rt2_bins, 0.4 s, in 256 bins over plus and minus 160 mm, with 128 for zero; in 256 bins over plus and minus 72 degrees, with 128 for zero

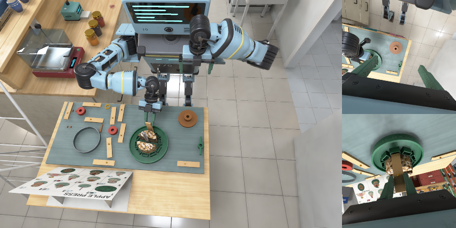R 493 -96 143, 66 -9 -74, 14 99 0, 27. L 344 123 396, 0 0 -100, 0 100 0, 110. Base. Camera 893 87 1051, -45 -7 -89, -8 100 -4

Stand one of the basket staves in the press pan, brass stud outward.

0 128 128 122 128 128 128 255 128 128 128 128 128 128 0 128 128 128
